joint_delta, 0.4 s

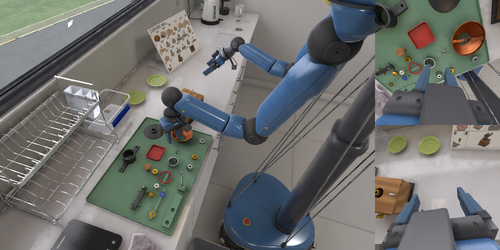R joints 6 8 96 16 -66 -24, 623 -216 1002, 63 19 -75, 29 -96 0, 94. L joints 15 12 98 0 -110 -41, 488 321 989, 0 -1 -100, -45 -89 0, 36. Torso joints 822. Base. Camera 91 845 1737, 37 -59 -71, -84 -54 1

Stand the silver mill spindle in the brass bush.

L605462528497513343500 B500500500
